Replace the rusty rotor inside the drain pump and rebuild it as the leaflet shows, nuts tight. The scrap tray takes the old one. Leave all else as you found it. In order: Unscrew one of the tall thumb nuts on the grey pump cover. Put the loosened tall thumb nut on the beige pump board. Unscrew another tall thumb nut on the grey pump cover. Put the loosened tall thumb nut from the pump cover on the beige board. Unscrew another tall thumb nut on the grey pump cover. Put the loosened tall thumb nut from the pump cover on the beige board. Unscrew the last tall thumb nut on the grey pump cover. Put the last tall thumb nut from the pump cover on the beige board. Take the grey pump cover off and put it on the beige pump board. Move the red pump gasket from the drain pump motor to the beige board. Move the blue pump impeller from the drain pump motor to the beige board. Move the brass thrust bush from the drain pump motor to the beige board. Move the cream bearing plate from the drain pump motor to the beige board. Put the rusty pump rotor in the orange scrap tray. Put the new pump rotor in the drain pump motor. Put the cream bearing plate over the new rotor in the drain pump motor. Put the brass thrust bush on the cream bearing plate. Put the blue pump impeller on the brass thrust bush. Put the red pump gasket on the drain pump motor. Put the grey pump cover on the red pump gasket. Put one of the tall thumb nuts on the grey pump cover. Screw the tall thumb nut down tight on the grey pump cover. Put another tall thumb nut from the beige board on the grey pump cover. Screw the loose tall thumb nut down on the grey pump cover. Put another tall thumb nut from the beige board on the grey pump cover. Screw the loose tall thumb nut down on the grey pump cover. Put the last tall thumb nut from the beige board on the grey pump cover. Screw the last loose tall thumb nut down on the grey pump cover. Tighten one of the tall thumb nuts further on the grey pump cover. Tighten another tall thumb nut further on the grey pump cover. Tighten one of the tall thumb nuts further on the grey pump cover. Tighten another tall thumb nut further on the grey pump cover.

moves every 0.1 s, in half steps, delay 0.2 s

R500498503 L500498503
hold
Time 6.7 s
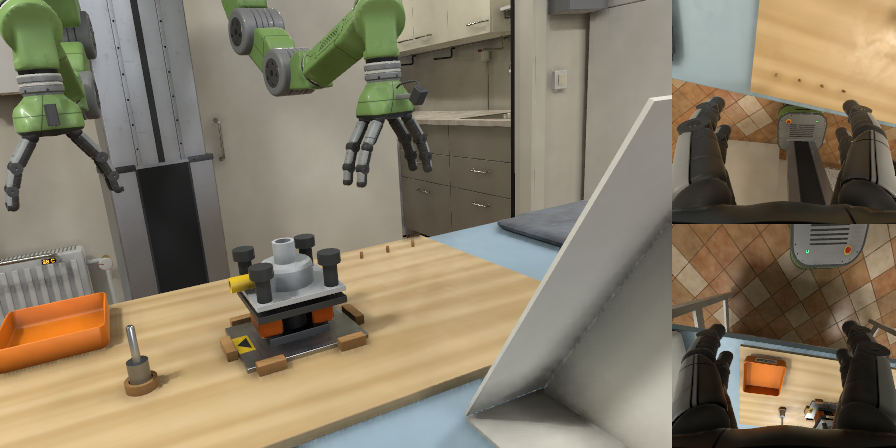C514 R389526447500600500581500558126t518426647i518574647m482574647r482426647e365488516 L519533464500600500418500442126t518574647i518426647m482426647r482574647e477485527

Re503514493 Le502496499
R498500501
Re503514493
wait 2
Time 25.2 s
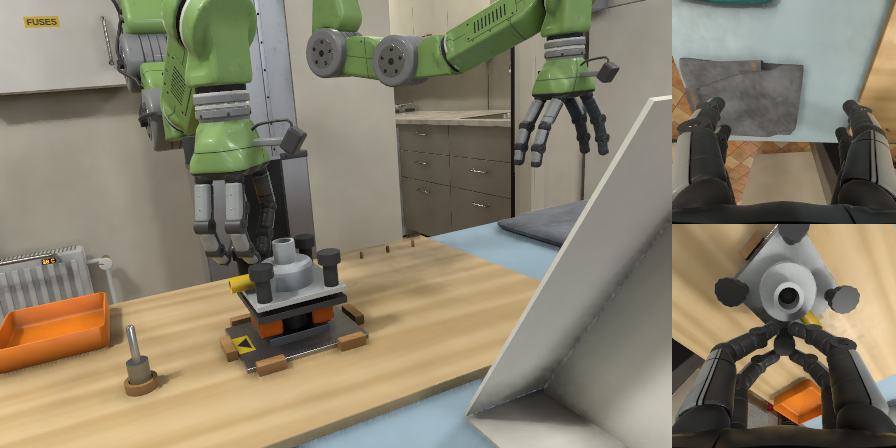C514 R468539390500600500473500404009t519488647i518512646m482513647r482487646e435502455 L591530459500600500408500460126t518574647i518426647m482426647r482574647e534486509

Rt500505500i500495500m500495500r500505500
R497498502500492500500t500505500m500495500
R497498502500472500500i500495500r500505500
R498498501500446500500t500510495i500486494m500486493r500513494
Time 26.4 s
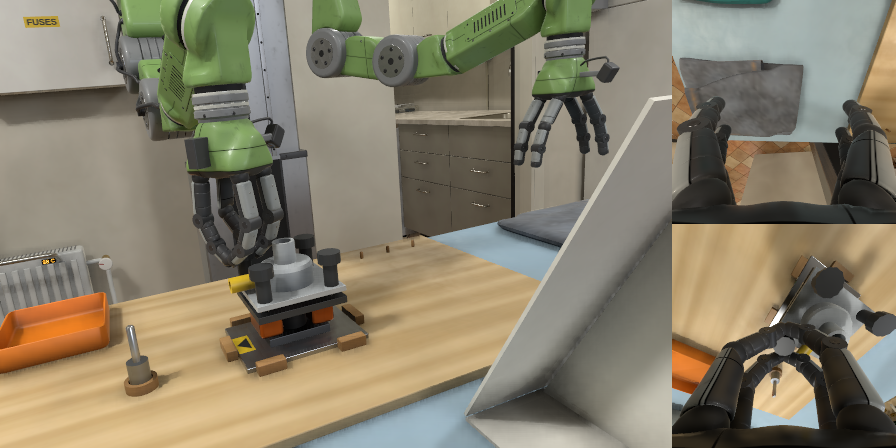C514 R468539390500600500594500465000t518497646i518506647m482504646r482495646e434497457 L590530459500600500408500460126t518574647i518426647m482426647r482574647e534486509

R498498501500386500500
R500498503500386500500
R500498503500386500500
R498498501500386500500
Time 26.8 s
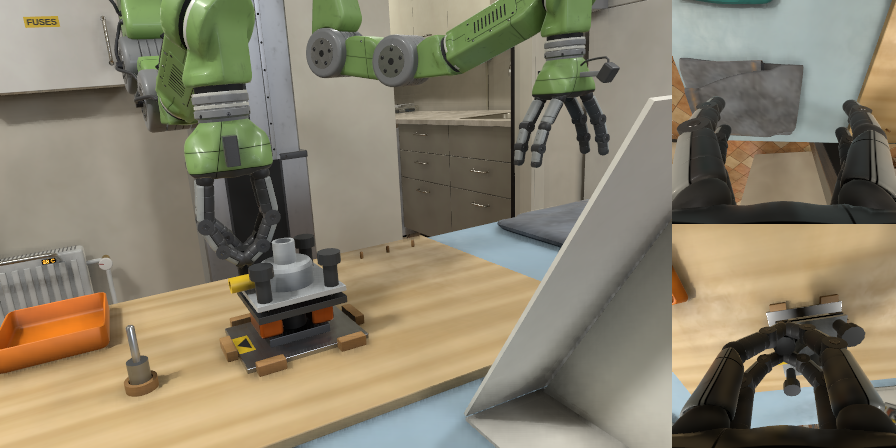C514 R468539390500600500587500549000t519498645i518506647m482504646r482495646e434494457 L590530459500600500408500460126t518574647i518426647m482426647r482574647e534486509

R498498501500386500500
R497498502500384500500
R498498504499386498500
R500498503499386498500
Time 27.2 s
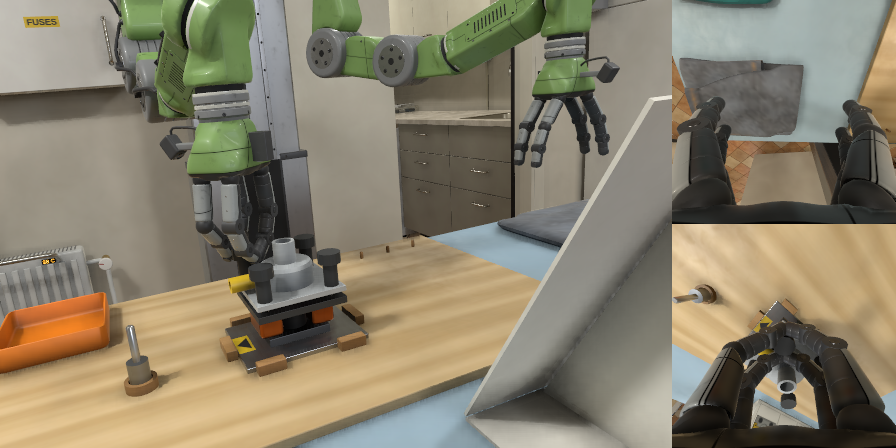C514 R468539390500600500518500598000t519498645i518506647m482504646r482495646e434490458 L591531459500600500408500460126t518574647i518426647m482426647r482574647e534486509

R498498501500384500500
R497498502500386500500
R498498501499386498500
R498498501499386498500
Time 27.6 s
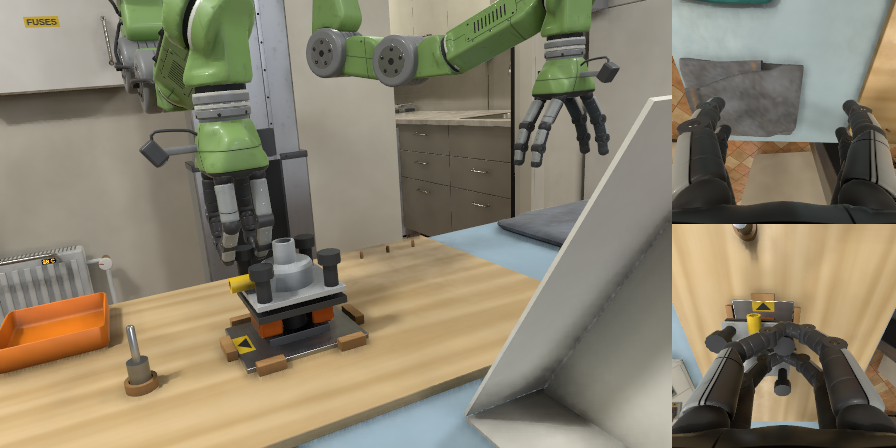C514 R468539390500600500436500577000t519498645i518506647m482504645r482495646e433486458 L590530459500600500408500460126t518574647i518426647m482426647r482574647e534486509

R497498502498386501500
R497498502498386501500
R498498501500386500500
R498498501502386499500
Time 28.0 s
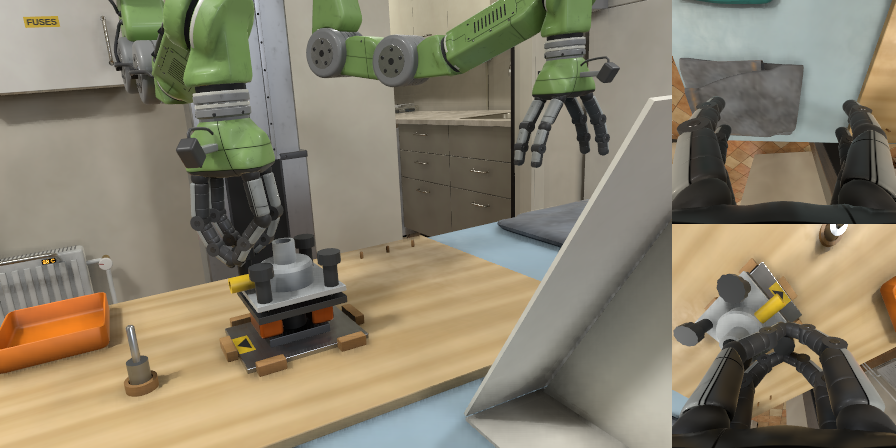C514 R468539390500600500400500501000t519498645i518506647m482504646r482495646e433483459 L591531459500600500408500460126t518574647i518426647m482426647r482574647e534486509

R497498502500384500500
R498498501499402498500
R498498501500448500500
hold
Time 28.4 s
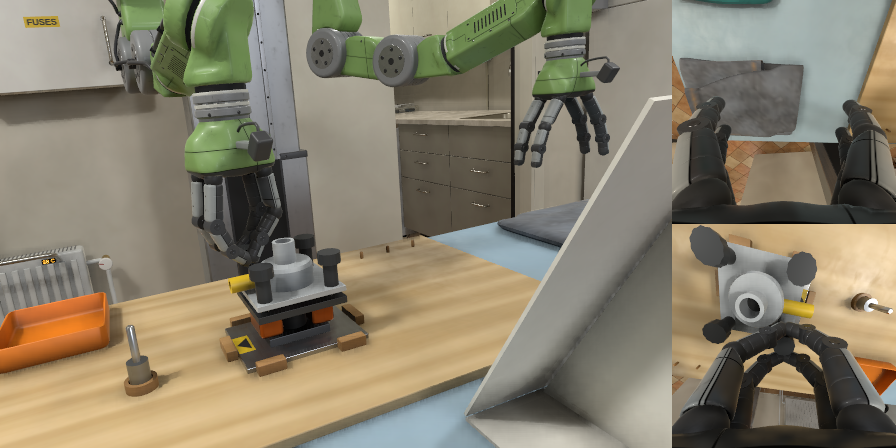C514 R468539390500600500434500424000t519498645i518506647m482504646r482495646e433479459 L590530459500600500408500460126t518574647i518426647m482426647r482574647e534486509

Rt499529480i500457466m500460468r500542467
Rr500541467
R498498501499504498500t499527481i500459468m500462470r500540469
R498498501499510498500t500516490i500472482m500475484r500526483
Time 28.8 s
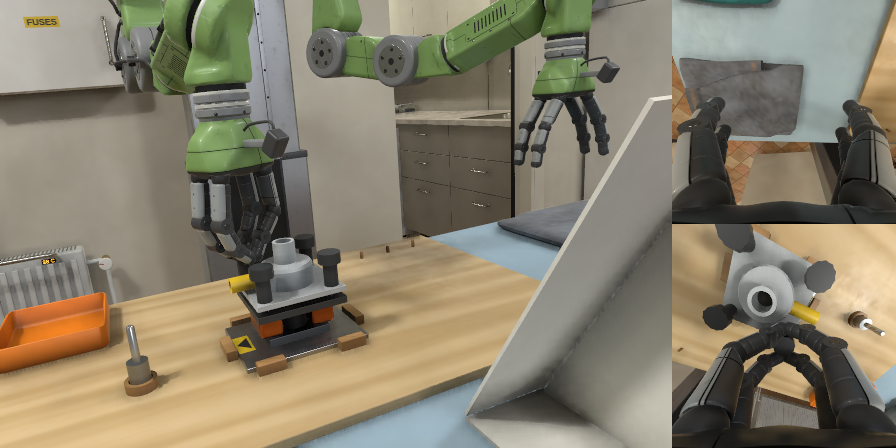C514 R468539390500600500436500423000t519498645i518506647m482504646r482495646e433479459 L591531459500600500408500460126t518574647i518426647m482426647r482574647e534486509

R498496501500532500500t500499499i500494496m500497497r500504497
R500492503500572500500t500490501i500506500m500509501r500493501
R500490503500604500500i500507500r500492501
R498490501500614500500m500507501
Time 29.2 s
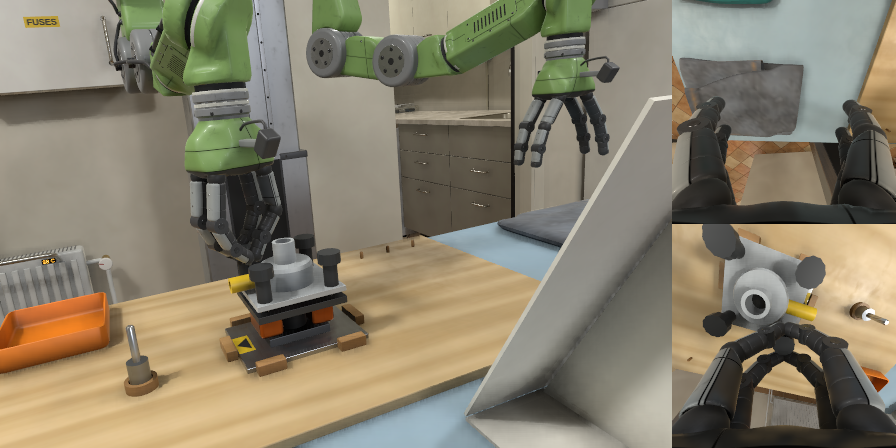C514 R468538390500600500417500445000t519493646i518507646m482506646r482493646e433480459 L590530459500600500408500460126t518574647i518426647m482426647r482574647e534486509

R497492502500616500500
R497494502500618500500t500499500r500499500
R498498501500618500500
R498498501500616500500
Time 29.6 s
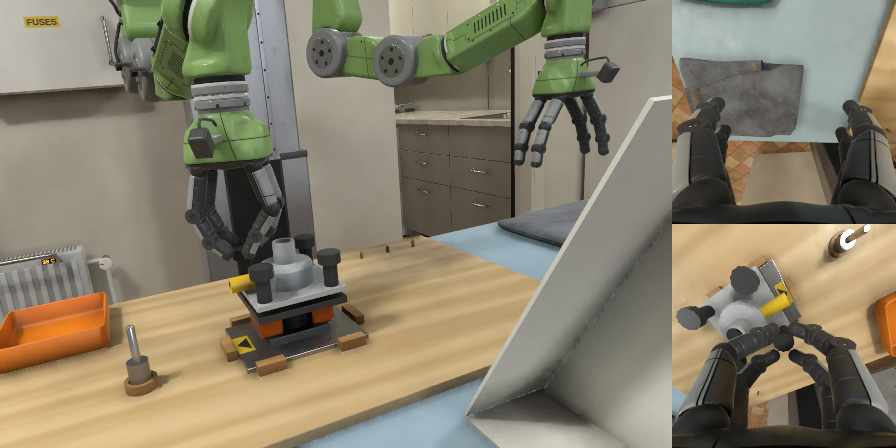C514 R468537390500600500404500529010t519487646i518513646m482513647r482487647e433484459 L591531459500600500408500460126t518574647i518426647m482426647r482574647e534486509

R500500503500616500500
R498500501500616500500
R498498501500616500500
R498498501500618500500
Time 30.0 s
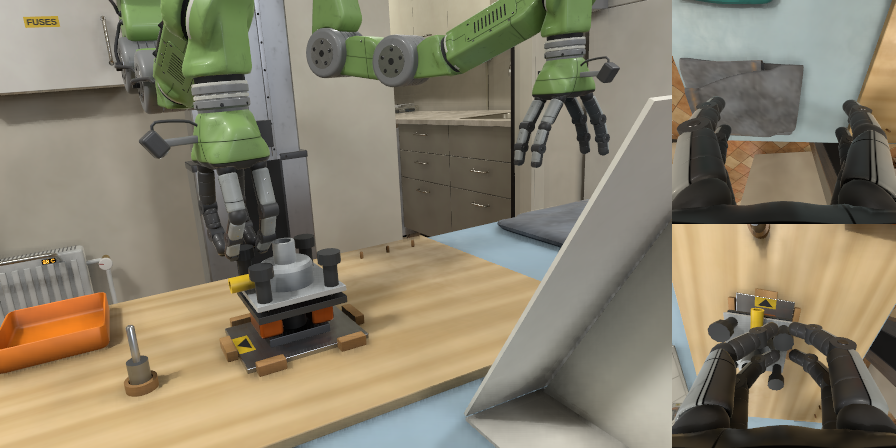C514 R468537390500600500462500593010t519487646i518513646m482513647r482487647e434488458 L591531459500600500408500460126t518574647i518426647m482426647r482574647e534486509

R498500501500616500500
R498500501500616500500
R498500501500616500500
R498498501500618500500
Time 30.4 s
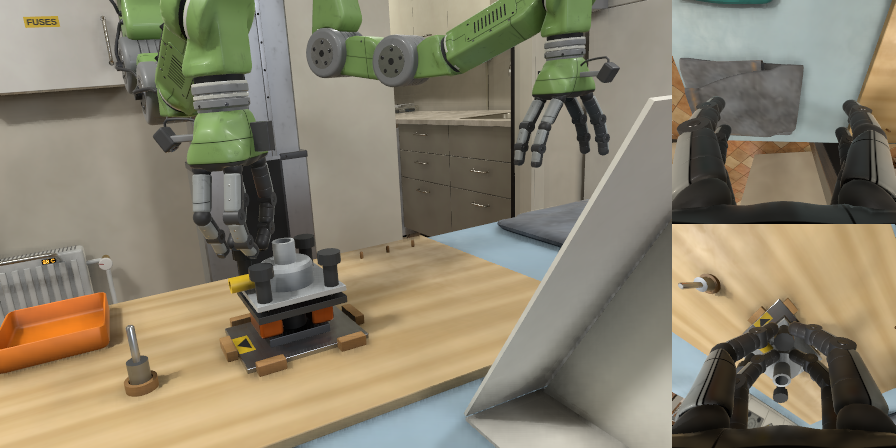C514 R468537390500600500548500587010t519487646i518513646m482513647r482487647e434493457 L591530459500600500408500460126t518574647i518426647m482426647r482574647e534486509

R498498504500616500500
R498498501500616500500
R498500501500618500500
R498498501500618500500
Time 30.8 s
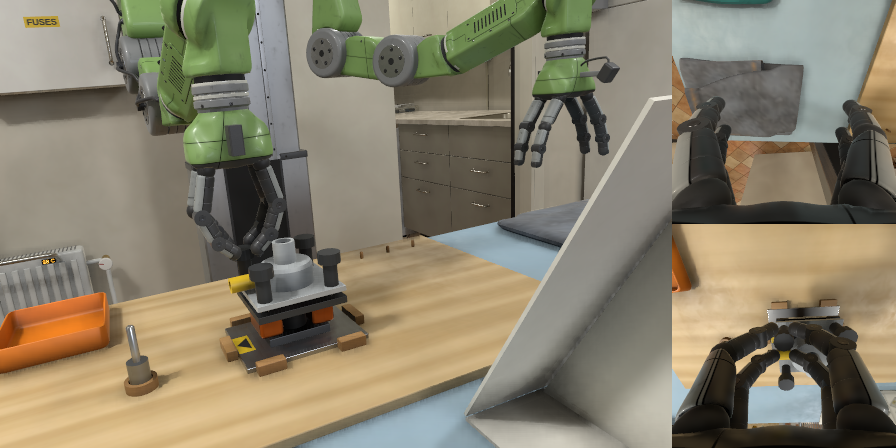C514 R468537390499600500599501517010t519487646i518513646m482513647r482487647e435497456 L591530459500600500408500460126t518574647i518426647m482426647r482574647e534486509

R498498501500616500500
R498500501500616500500
R497502502500616500500
R497504502499616498500
